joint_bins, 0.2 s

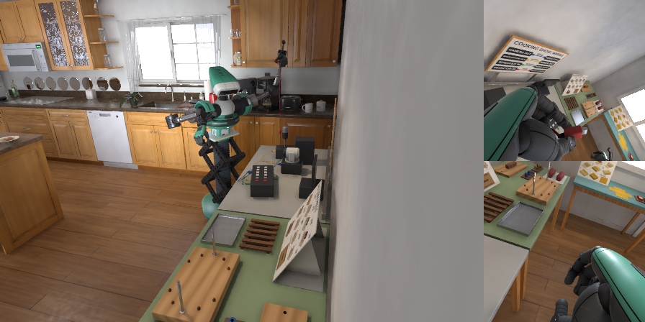R joints 81 87 -58 99 59 -81 82, 517 -536 273, 31 14 -94, 42 -91 0, 11, tips 17 28 106, 17 66 108, 6 44 74, -10 40 66, -22 40 59. L joints 127 58 -50 76 118 -86 89, 411 238 717, 3 -99 -16, -96 -7 27, 0, tips 15 -36 124, 17 -57 125, 7 -45 62, -10 -43 55, -22 -42 51. Torso joints 254. Base. Camera 1971 -1564 899, -69 62 -38, 68 73 -3

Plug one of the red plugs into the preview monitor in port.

128 128 128 128 128 128 128 30 128 128 128 128 128 128 128 128 128 128 128 128 128 128 128 129 127 128 127 128 127 129 0 128 128 128 128 128 128 128 128 128 128 128 128 128 128 128 128 128 128 128
